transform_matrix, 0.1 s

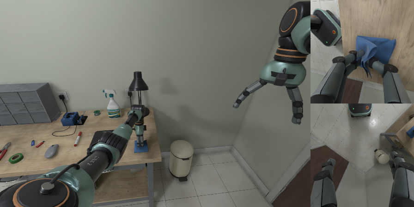R 605 11 1279, 0 0 -100, 0 100 0, 126, tips 0 -75 146, 12 74 147, -12 74 147. L 546 513 845, -16 -16 -97, 69 69 -22, 0, tips 0 11 144, 12 -2 146, -12 -2 145. Camera 126 59 1501, 68 54 -50, 62 -78 0
right matrix: -1.000 0.000 -0.003 0.605 0.000 1.000 -0.002 0.011 0.003 -0.002 -1.000 1.279; gripper: 0.126; thumb: 0.000 -0.075 0.146; index: 0.012 0.074 0.147; middle: -0.012 0.074 0.147
left matrix: -0.707 0.689 -0.157 0.546 0.707 0.689 -0.161 0.513 -0.003 -0.225 -0.974 0.845; gripper: 0.000; thumb: 0.000 0.011 0.144; index: 0.012 -0.002 0.146; middle: -0.012 -0.002 0.145

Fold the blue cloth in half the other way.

right matrix: -1.000 0.000 -0.003 0.604 0.000 1.000 -0.003 0.011 0.003 -0.003 -1.000 1.279
left matrix: -0.707 0.689 -0.156 0.546 0.707 0.689 -0.161 0.513 -0.003 -0.224 -0.975 0.845; thumb: 0.000 0.006 0.142; index: 0.012 0.002 0.144; middle: -0.012 0.002 0.144
